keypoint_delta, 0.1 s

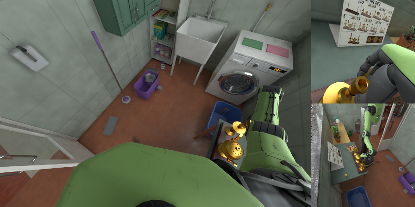R 607 633 205, 0 100 2, 18 3 -98, 28, tips 12 24 124, 25 69 126, 2 66 124, -10 42 57. Base. Camera 932, 0 88 48, 100 0 0

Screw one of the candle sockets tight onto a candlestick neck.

R501499498487500511514501494t502494500i499505500m502506501r500499505 B500500500
